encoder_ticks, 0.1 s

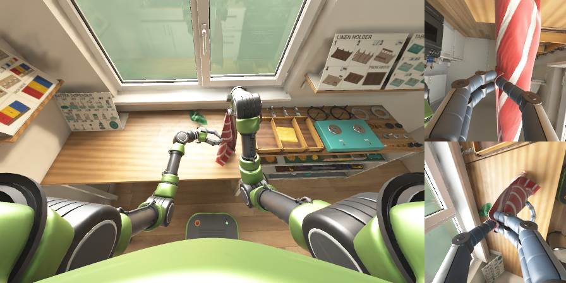R joints -18 19 130 -14 -84 -168, 592 -96 1246, 42 7 -90, -91 2 -42, 0, tips 0 -5 146, 12 6 147, -12 5 147. L joints -7 7 88 64 -50 -171, 556 -49 1034, -9 -94 -34, 100 -8 -3, 0, tips 0 8 146, 12 -6 147, -12 -5 147. Torso joints 750. Base. Head 0 58. Camera 103 0 1741, 53 0 -85, 0 -100 0
1848,2259,3523,1892,1093,141,0,0,-5,146,12,6,147,-12,5,147,1964,2126,3045,2780,1480,101,0,0,8,146,12,-6,147,-12,-5,147,750,0,0,2048,2047,2708

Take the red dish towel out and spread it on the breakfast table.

1849,2259,3523,1892,1092,141,0,0,26,125,12,-20,133,-12,-20,133,1963,2126,3044,2781,1481,101,0,0,3,145,12,-1,146,-12,0,147,750,0,0,2048,2047,2708
